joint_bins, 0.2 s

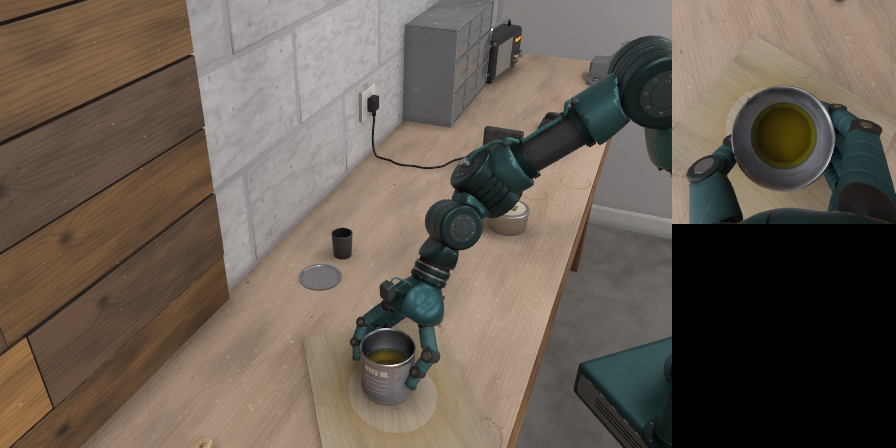R joints -65 26 110 -29 16 54, 132 608 55, -26 54 -80, 90 44 1, 79, tips 0 -50 144, 35 39 147, 12 47 146, -12 47 146, -35 39 146. Camera -575 913 799, 81 -26 -53, -32 -95 -3

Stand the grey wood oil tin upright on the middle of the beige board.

128 128 129 128 128 128 130 128 117 131 128 132 128 128 133 129 128 133 129 128 133 129
